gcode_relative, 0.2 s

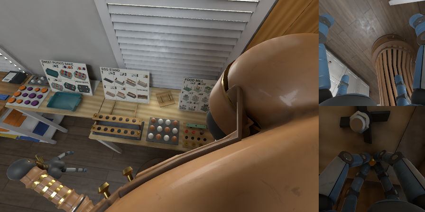R 239 -936 22, -1 7 -100, 95 31 2, 16, tips 0 -18 180, 18 0 181, 0 18 180, -18 0 180. L 435 416 132, 0 0 -100, 86 -50 0, 195, tips 0 110 179, 110 0 179, 0 -110 179, -110 0 179. Base. Camera 89 -41 991, 42 -28 -86, -56 -83 0

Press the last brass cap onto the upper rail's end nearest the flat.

T1 G91 G1 X0.0 Y0.0 Z0.0 A0.0 B0.0 C0.0 S0.8
T1 M100 (thumb) 0.0 2.2 -3.1
T1 M100 (index) -4.2 0.0 -4.1
T1 M100 (middle) 0.0 -4.2 -4.8
T1 M100 (ring) 4.4 0.0 -4.2
